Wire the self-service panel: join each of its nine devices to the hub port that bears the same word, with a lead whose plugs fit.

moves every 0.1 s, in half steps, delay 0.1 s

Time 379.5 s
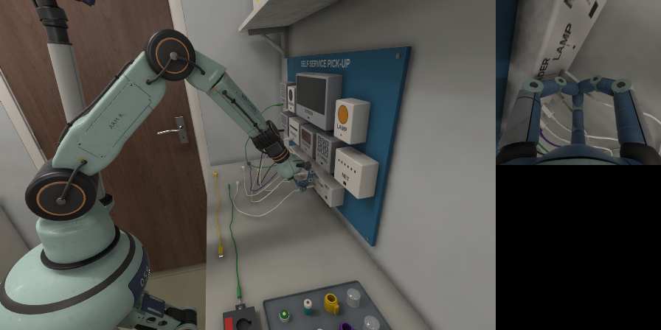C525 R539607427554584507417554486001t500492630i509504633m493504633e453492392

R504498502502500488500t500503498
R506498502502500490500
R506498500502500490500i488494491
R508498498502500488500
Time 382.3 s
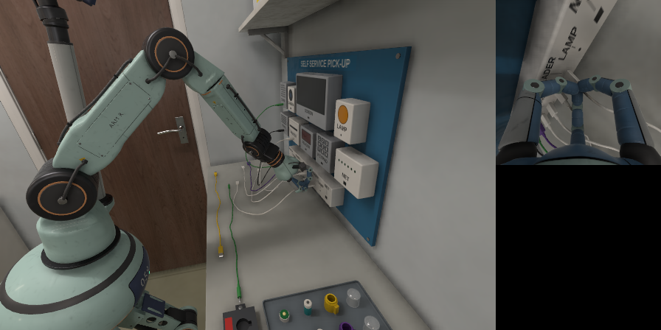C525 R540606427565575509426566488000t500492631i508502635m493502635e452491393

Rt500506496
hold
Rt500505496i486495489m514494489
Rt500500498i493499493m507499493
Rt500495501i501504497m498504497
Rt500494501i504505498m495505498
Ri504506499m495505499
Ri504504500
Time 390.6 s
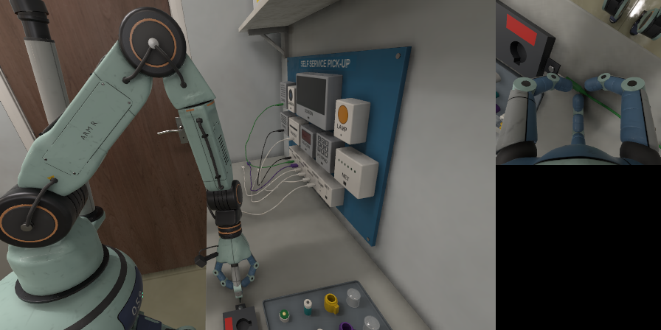C525 R478632349504594467488534593019t500482631i516509632m485508632e457489362

R502508502i496498501m504498501
Rt500496502i496498500m504498500
Rt500496502i496498500m504498500
Ri496498500m504498500
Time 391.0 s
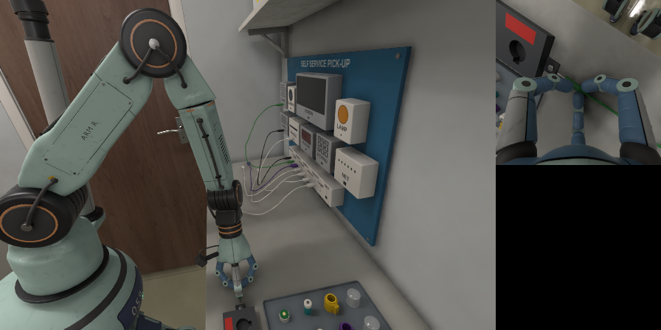C525 R479633350504594467488534593012t500482630i511506632m490506632e457489362

Ri496498501m504498501
Ri500500501m500501500
Rt500500502i498499498m503499498
Rt500502501i496498497m504499497
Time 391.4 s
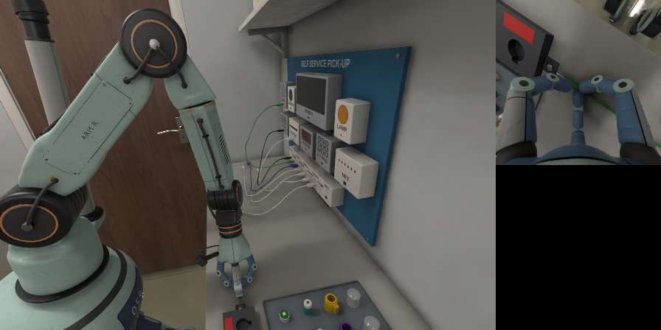C525 R479633350504594467488534593010t500482630i509505632m491505632e457489362

hold
Rm504498498
hold
R500506500500500500500
R500504500496500500500
R500500500492500500500
R500498502488500498500
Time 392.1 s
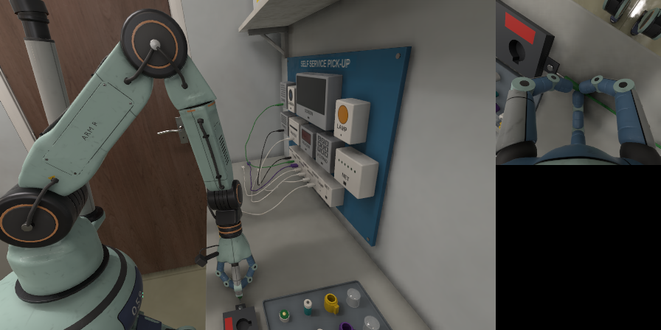C525 R479633350504593465488536593009t500482630i509505632m491505633e457490364

R500494502484500498500
R500488504480500498500
R500486504476500496500
R500484504474500496500t500502500m505499498
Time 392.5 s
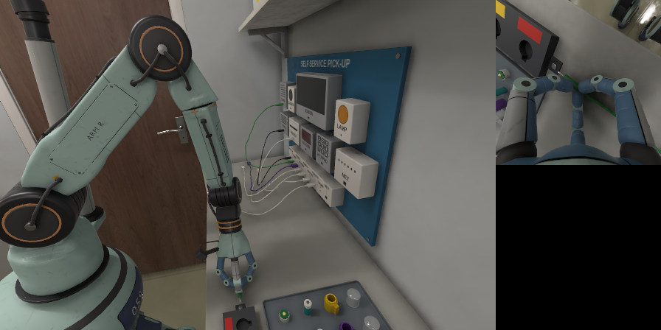C525 R479630350506588453489548587008t500483631i509504632m491504632e457491369

R500482504476500498500
R500482502484500498500i495499498
R498486500492500498500m505498497
R498492500t500501500
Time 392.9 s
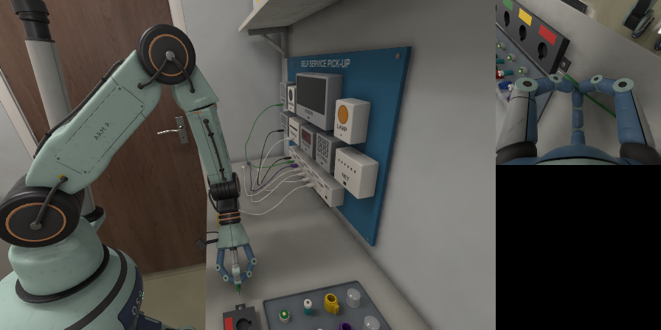C525 R479627350508580441490560580007t500485631i509504632m492503633e456493373

R500498500i495498497m506498497
hold
Ri494498497
R502498502t500501500
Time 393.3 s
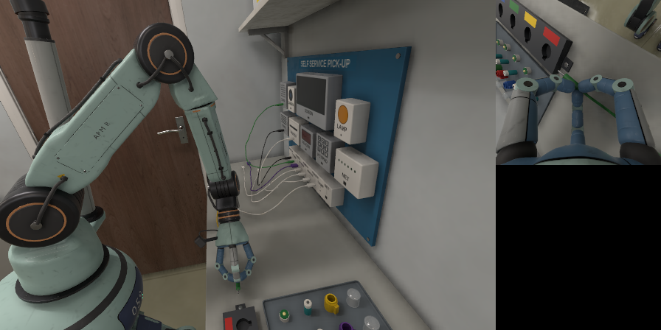C525 R479626350508579440490561579006t500485631i509503633m492503633e456492374

R510492508504494502500i493498496m507498496
R520482516508486502500t500501500
R532472526510478502500t500501500
R540464534512470502500i493498496
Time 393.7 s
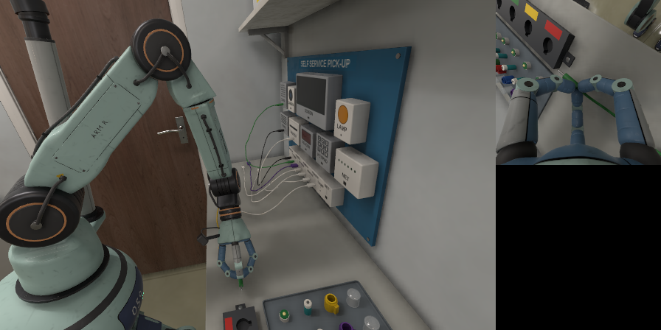C525 R482623353511582444484557580005t500486631i509503633m492502633e453488372

R540464538514466502500t500501500
R536468536512466504500
R532476534508466506500
R528484532506466506500t500501500
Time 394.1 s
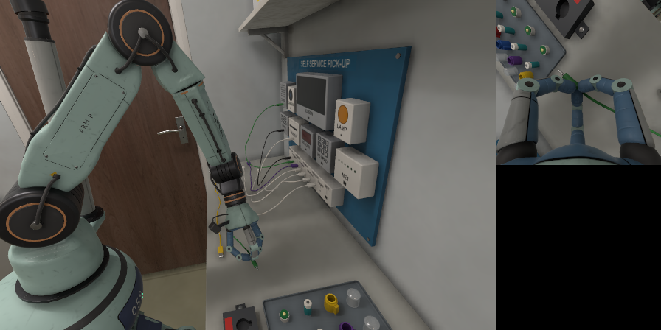C525 R490616361522587455462549578005t500487631i509503633m492502634e447482368

R526490536506466506500
R526490542506464504500
R531488548506464502500m508498495
R535486552506466500500i492498496
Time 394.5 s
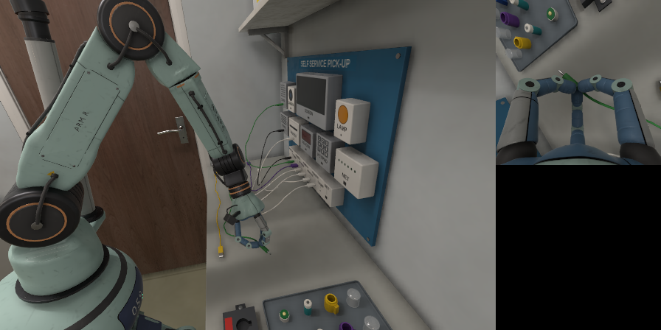C525 R497613370529589466440545567004t500488630i509503633m492502634e445480368

R537484558506466500500
R537482560504464498500
R537478562504464496500
R539476560504466494500
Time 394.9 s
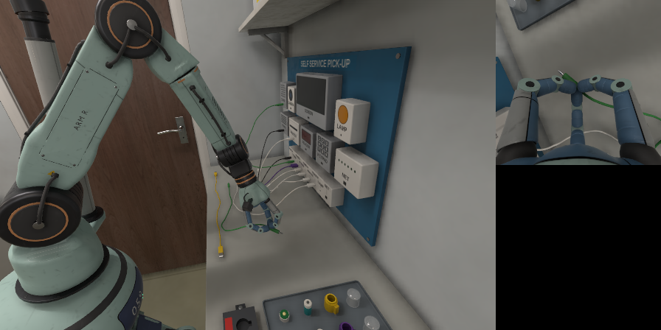C525 R505610384537590478425543550004t500488630i509502634m491502634e443480370

R539474558504466494500
R539474556504464494500
R539476550502464494500
R539480546500464494500
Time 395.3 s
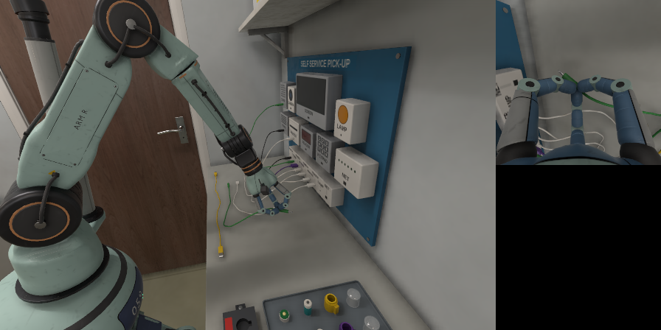C525 R513604397545589491416545529004t500488630i508502634m491502634e443480370

R536488542498466494500
R534496540498466494500
R532502540496464496500
R534504536494466496500
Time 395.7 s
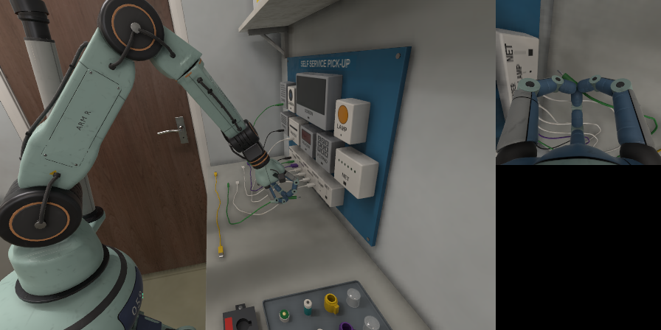C525 R521602407549587502413549505004t500488630i508502634m491502634e445482372

R548510533492468494500
R558514529494474494500
R554520521
R542520512502502500500
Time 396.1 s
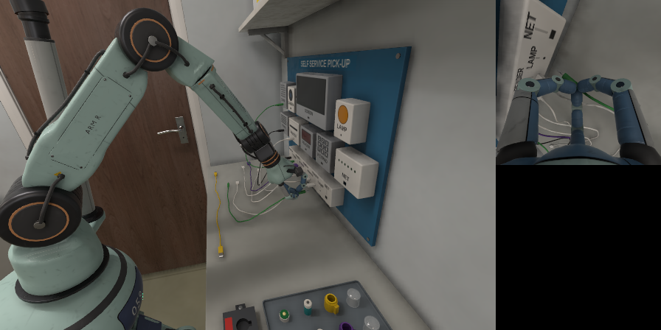C525 R532605414551586508416551484004t500488630i508502634m491502634e452489375

R524512506504506500500
R508504502
hold
hold
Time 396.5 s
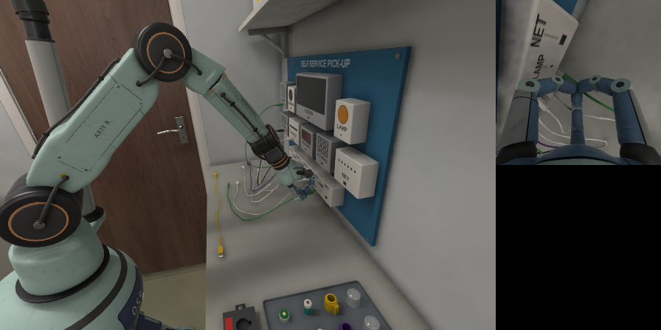C525 R536607415551586508415551487004t500488630i508502634m491502634e454491376

R504498500
R506498502500502502500
R508498502
R508498504
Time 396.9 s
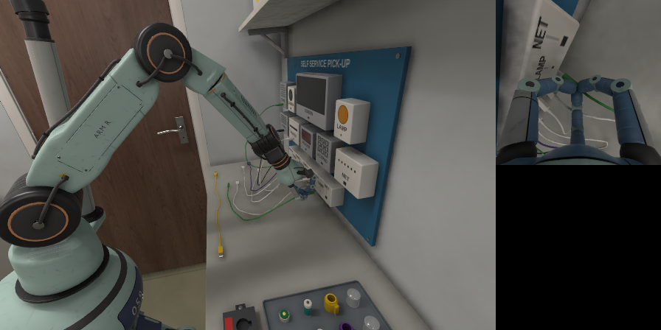C525 R537607415550586508415551487004t500488630i508502634m491502634e454492376

R506498502498502502500
R506498502
R504498502500500502500
hold
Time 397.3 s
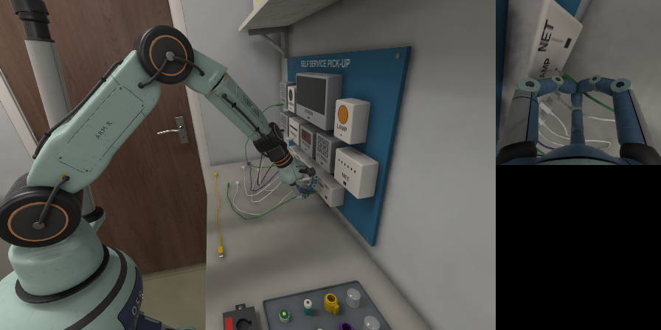C525 R538606416550587506414550488004t500488630i508502634m491502634e455493376

hold
hold
R502500500
R504500500
R504500500
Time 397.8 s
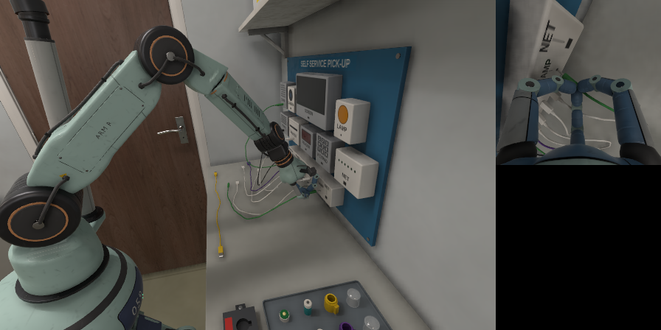C525 R539606416549587507414549488004t500488630i508502634m491502634e455493376

R504500500
R506500500
hold
R504500500
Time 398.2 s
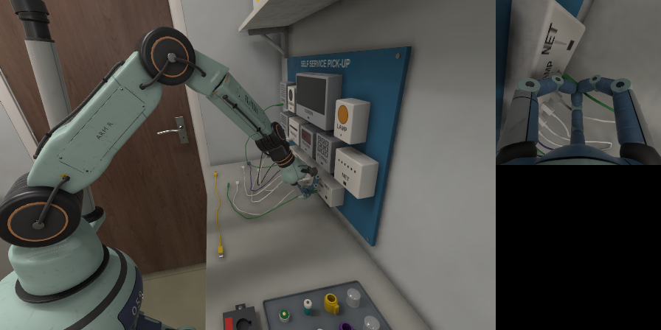C525 R540606416549587507414549488004t500488630i508502634m491502634e455493376

hold
hold
R502500500500500498500
R502498500500500496500t500502499i490497493m511496493
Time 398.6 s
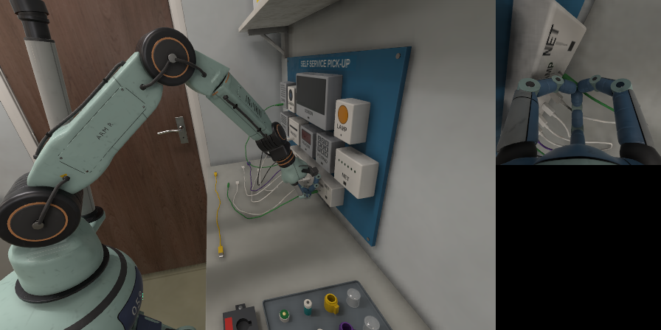C525 R540606416549587507414550488004t500488630i508502634m492502634e456493376

R502498500502500492500t500504498i488496491m513495491
R504498500502500490500
R504500500502500490500i488495491
R506500500502500490500i487495491
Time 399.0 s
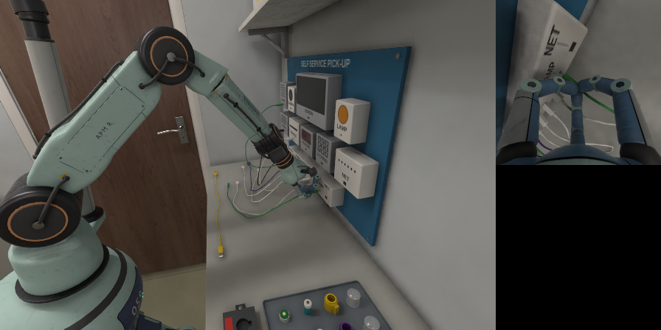C525 R540606416554584507417554488002t500490629i509502634m492502634e455493376

R506500502502500490500
R504498500502502490500
R504498500502502490500t500502499m513495491
R504500500500500488500
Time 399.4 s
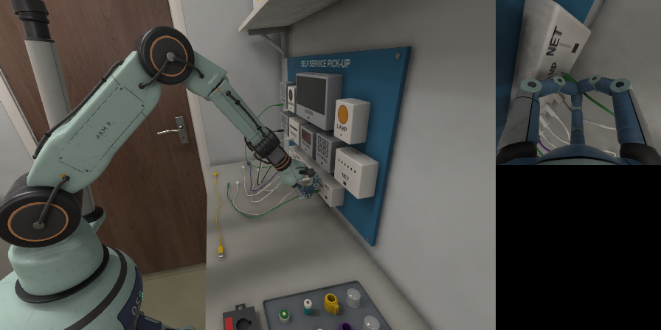C525 R541606416560580508421560489002t500490629i508502634m492502634e455493377

R506500500500500488500
hold
R504500500502500498500
hold
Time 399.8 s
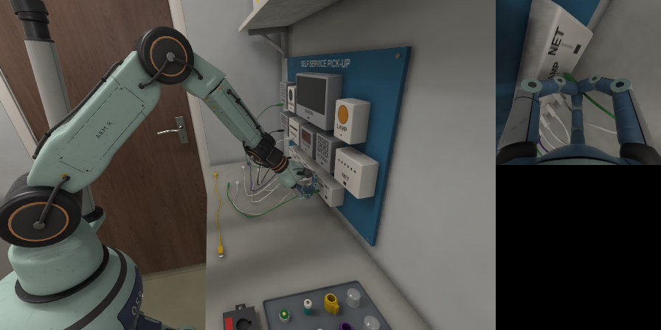C525 R541606416564576509425565489002t500491629i508502634m492502634e454493377

hold
hold
R508500500t500503498i485494489m515494489
R510500502t500507495i480492483m520491483
R510500502t500508495i479491482m521490482
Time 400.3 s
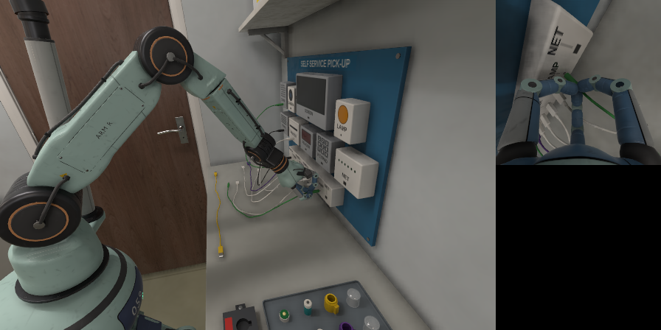C525 R541606416564576509425565489001t500491629i508502634m492502634e455493377

R512500500
R514500500m522490482
R516500500t500507495
R514500500
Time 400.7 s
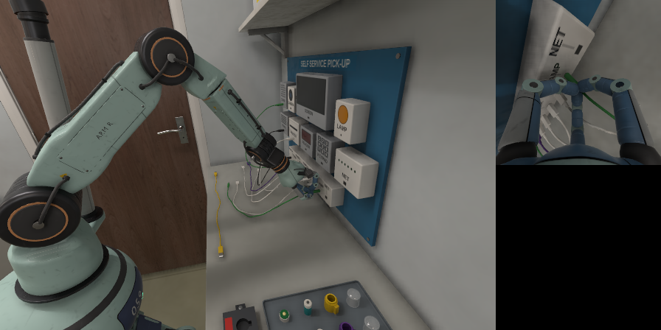C525 R542606417564576509425565489001t500492629i508502634m492502634e455494377

R512498500
hold
R512500500i478490482
hold
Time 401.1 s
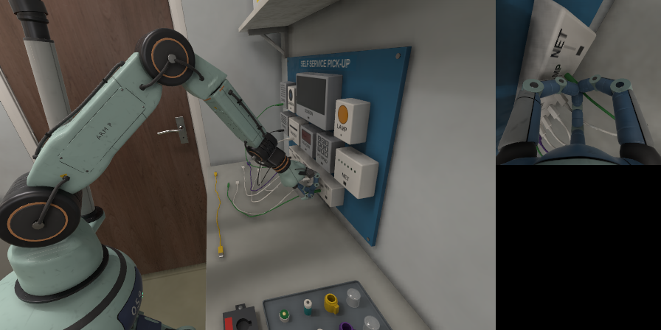C525 R542606417564576509425565489001t500492629i509502634m492502634e455494377

hold
R510500500t500506496i480491484m520490484
R506500500t500505496i481492485m519491485
R502500500t500505496i482492486m518492486
R500500500t500504497i483493487m518492487
R498500498
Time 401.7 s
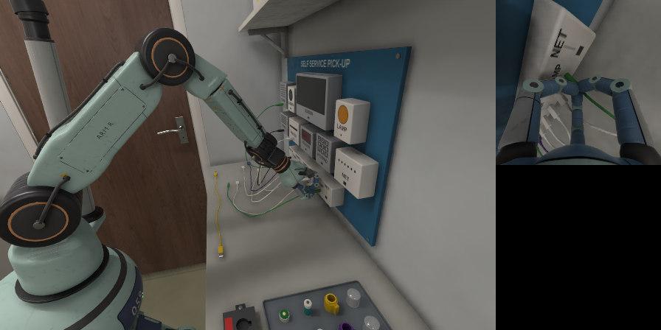C525 R542606417564576509425565489001t500492630i508502634m492502634e455493377

R496500498i483493488m517493488
R494500498
hold
R494500500
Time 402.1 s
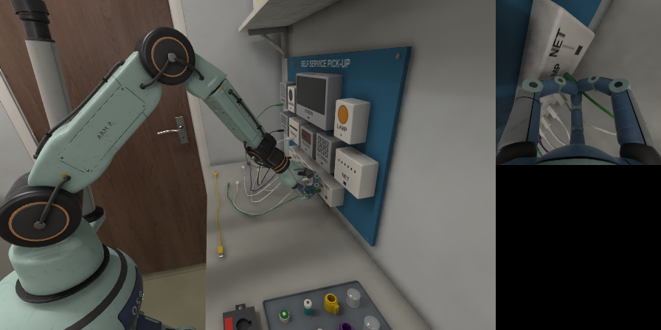C525 R542606416565576509425565490001t500491631i508501635m492501635e455493377

hold
hold
R482486494502502500500i484494488
R468470488504506500500t500503498i489497491m511497491
R450454481508514502500t500499500i498502495m502502495
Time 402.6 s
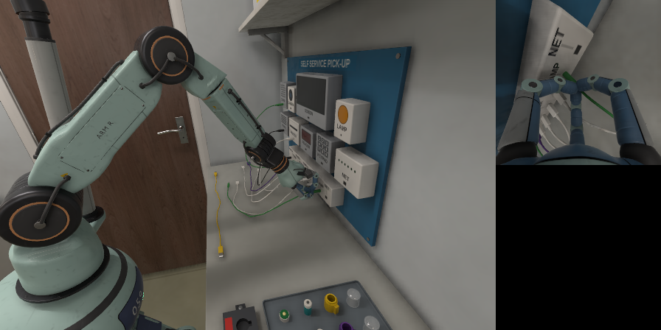C525 R540605416565576509425565491000t500490631i507500635m493501635e452490376

R442448475512522504500t500496501i506506498m494506498
R442464475514528508500t500495502i506506500m494506500
R448484477514528508500m495504501
R468496486508518506500
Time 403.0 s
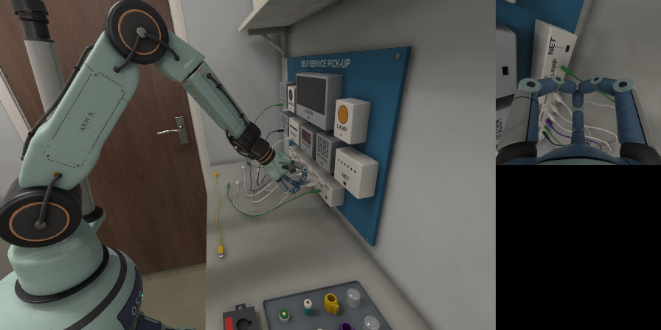C525 R528595410563577505423563511009t500486632i511506632m489506632e443480371

R490500496
Ri501501500
hold
R496504498500502500500t500495500i505503500m495503500
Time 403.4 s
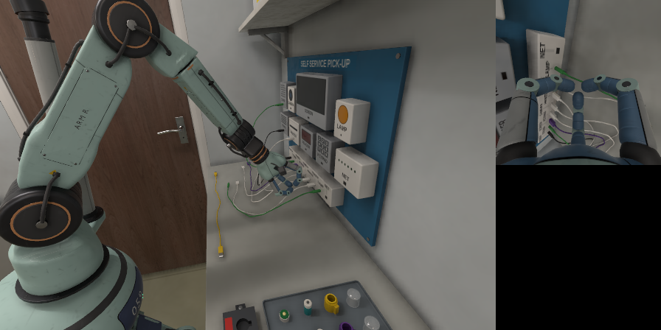C525 R525595409562578504422561516013t500485633i512507633m488507633e442480371

R474516488504512506500t500494500i506503500m494504500
R448528481506522512500t500495500i505503500
R438534479506528514500
R438536479506530514500
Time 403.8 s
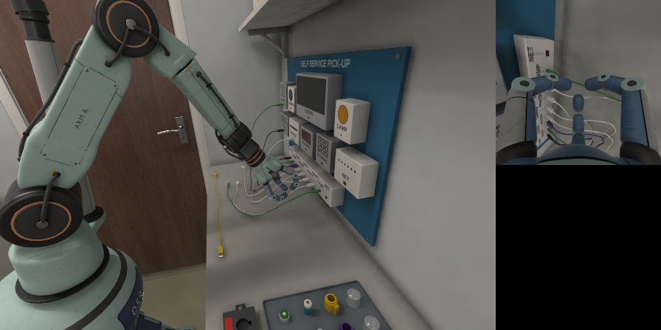C525 R517599406558582499421556527025t500479633i518510633m482510633e441479372

R438534481506530514500
R438530481506532514500
R436528481504532514500
R436526481504532512500
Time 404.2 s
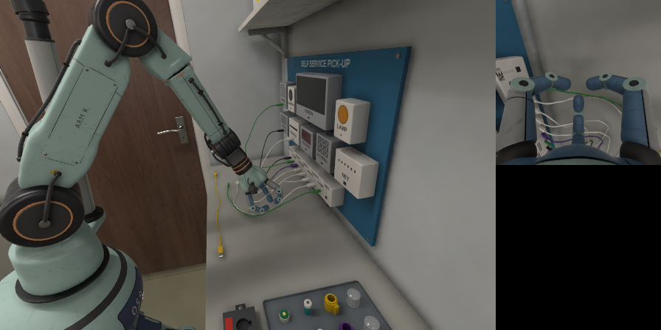C525 R503607401548587491425546548026t500479633i519511633m482511633e440479373

R438522481502532510500
R438520481502532510500
R440520481502532510500
R440518481502532510500
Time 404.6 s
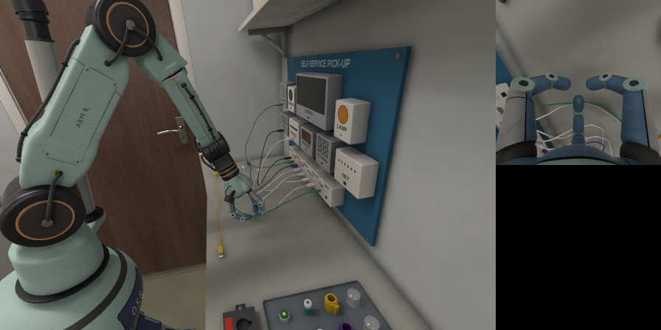C525 R489612396538591482436540566026t500479633i519511633m482511633e438479375

R446514481500532508500
R448512481498534508500
R452510483500534508500
R456508484500532506500
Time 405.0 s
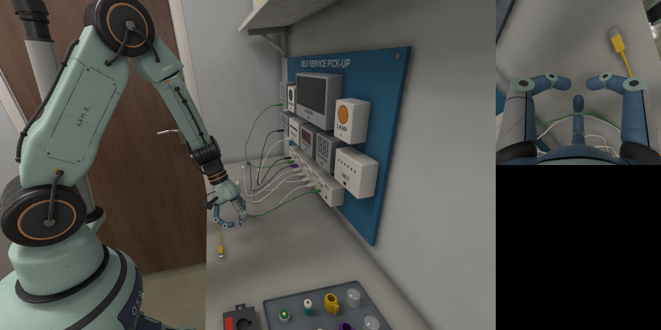C525 R477615391527593474453536580026t500479633i519511633m482511633e437478377

R462508488498532504500
R466514490498532504500
R466530490494532506500
R466546490492530510500
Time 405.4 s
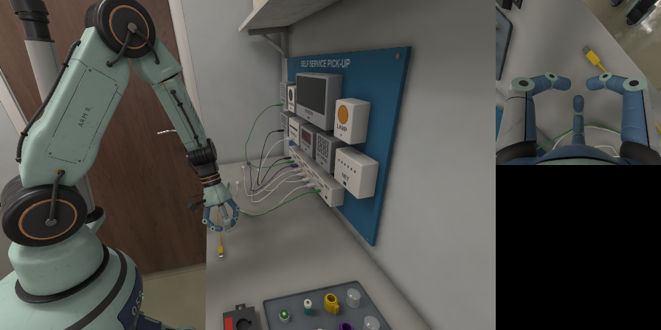C525 R468617388518593468473536589026t500479633i519511633m482511633e438481380

R474546494492524508500
R482538496492518506500
R490522498
hold
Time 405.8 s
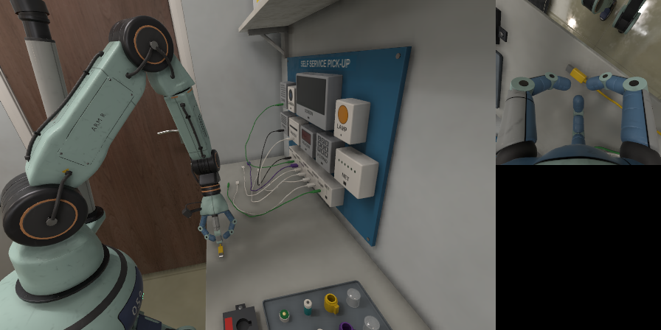C525 R462626387507591460486541590026t500479633i519511633m482511633e443488386

hold
R500506500
R498516500500502500500
R498520502
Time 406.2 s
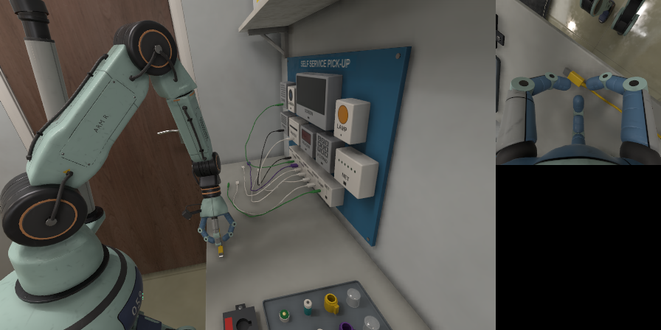C525 R462628386506591460486541590026t500479633i519511633m482511633e444489387

R500518502502502500500
R500514500
R500514500
R500512500
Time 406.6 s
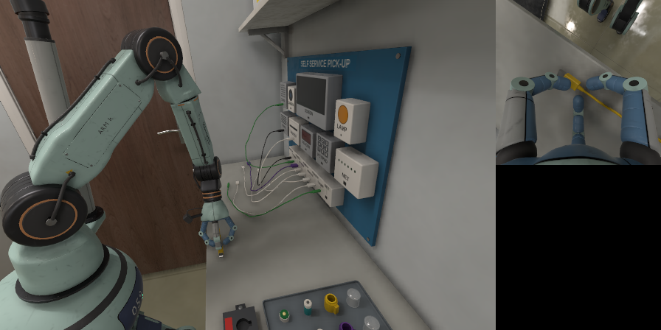C525 R462631387506592460487540591026t500479633i519511633m482511633e446492388

R500508500
hold
hold
R500508500t500505501i496499501m504498501
R500510500
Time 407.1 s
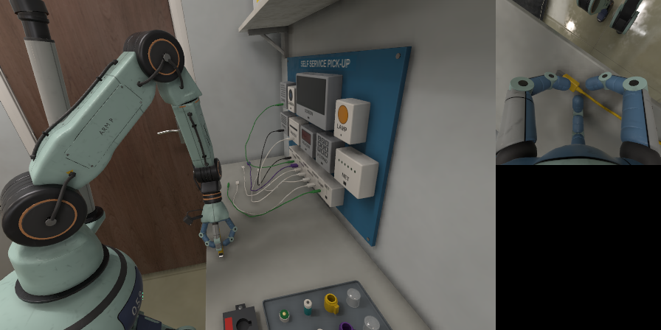C525 R462632387506592460487540591026t500479632i518510632m482510632e446492389

R502512502i496499501m504498501
R502514502t500504500i496498500m505498500
R502516504i496498500m505498500
R504516504t500499501i496498500m505498500
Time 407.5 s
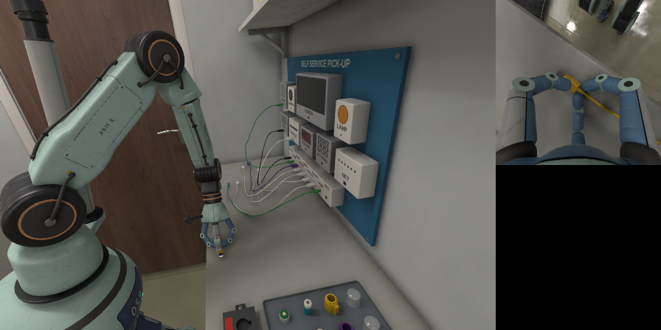C525 R462632387506591460487541590017t500479632i513507632m488507633e446492389

Ri496498500m500501500
Ri496498501
Rt500500502i496499501
Ri500501500m501501500
Rt500503501i498499498m504499499
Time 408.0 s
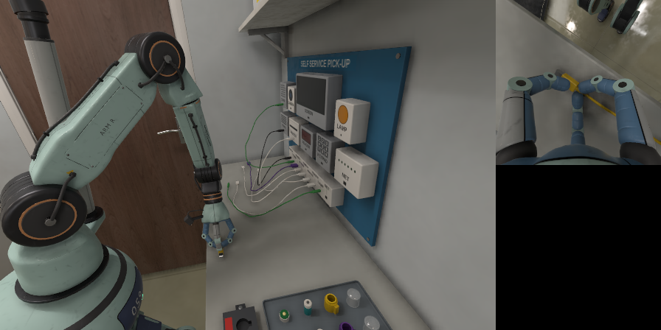C525 R462633387506591460487541590012t500478630i509504631m490505631e446493389

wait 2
R502510500496500500500
R500506502492500500500
R500502502488500500500
R500498500484500498500
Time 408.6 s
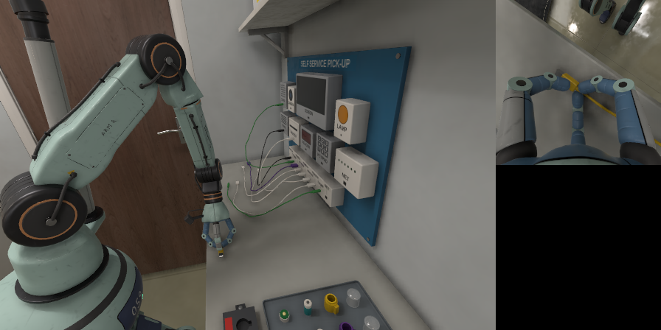C525 R462633387506589456487545589011t500479631i509504631m491504631e446494391

R500494502480500496500t500503500i496499499m503499499
R500488504476500496500m504499499
R500484504474500498500t500502500
R500482504476500498500t500502500i495499498
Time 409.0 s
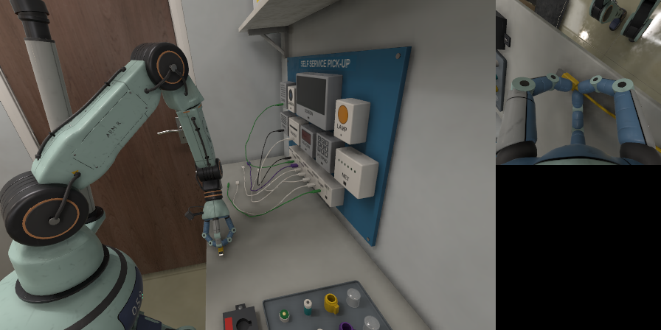C525 R462630387508581442489559580009t500482631i508503632m491504632e445499397

R500482502484500498500m505499498
R500486500
R500492500498500500500t500501500i495498498
R500498500498500500500
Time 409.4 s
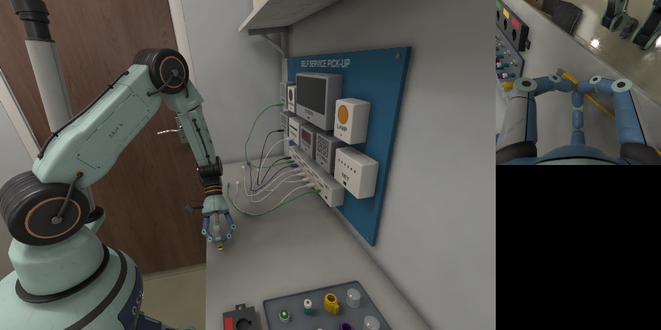C525 R462627388509575434489566574007t500483631i508503632m491504633e444499399

Rt500501500i494498497m506498497
Rt500501500
R500498496t500502499i493498496m507498496
R500486482500498502500t500502499m508498495
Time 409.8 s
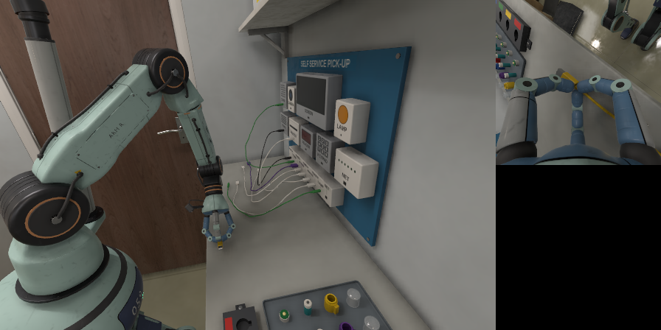C525 R462627388509574434489567574006t500484631i508502633m491503633e444499399

R502474466502496504500t500502499i492497495
R509462442504496504500m508497495
R517458424506498506500
R523464416506504504500
